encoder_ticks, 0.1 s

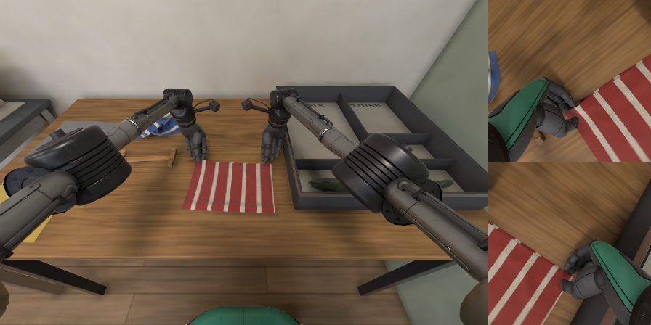R joints 71 1 -50 27 49 -81 22, 597 -77 30, -57 10 -81, 82 1 -57, 18, tips 15 30 124, 21 63 126, 4 63 126, -13 64 122, -27 66 109. L joints 76 9 -70 24 72 -77 10, 602 155 27, -59 -4 -81, -81 9 58, 18, tips 15 -30 124, 21 -64 125, 4 -63 125, -13 -63 122, -28 -66 109. Torso joints 282. Base. Head 0 43. Camera 120 -1 535, 67 0 -74, 0 -100 0
2856,2055,1480,2353,2603,1128,2298,18,15,30,124,21,63,126,4,63,126,-13,64,122,-27,66,109,2912,2146,1251,2316,2865,1168,2160,18,15,-30,124,21,-64,125,4,-63,125,-13,-63,122,-28,-66,109,282,0,0,2048,2047,2536

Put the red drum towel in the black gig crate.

2809,2112,1475,2495,2586,1125,2356,19,15,30,124,21,63,126,4,63,126,-13,64,122,-27,66,109,2882,2236,1247,2496,2844,1190,2248,19,15,-30,124,21,-64,125,4,-63,125,-13,-63,122,-28,-66,109,282,0,0,2048,2047,2536
